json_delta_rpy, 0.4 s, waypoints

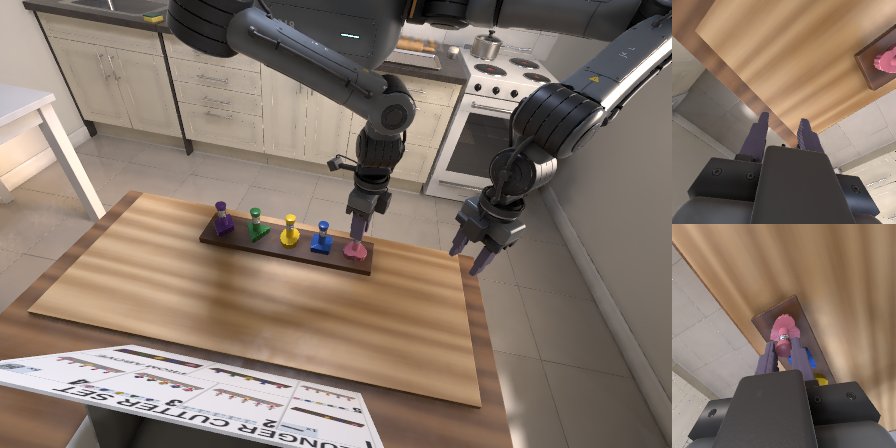R 308 159 109, 0 0 -100, 96 -30 0, 22. L 380 370 158, 0 0 -100, -76 -65 0, 42. Base. Camera 828 133 604, -73 -4 -69, -16 98 11

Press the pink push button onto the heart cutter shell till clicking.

{"right": {"position": {"x": -0.2, "y": -0.1, "z": 8.2}, "rotation": {"roll": 0.0, "pitch": -0.2, "yaw": 0.0}, "grip": 0.14}, "left": {"position": {"x": 0.0, "y": 0.0, "z": 0.5}}, "base": {"forward": 0.0, "left": -0.1, "turn_left": 0.0}}
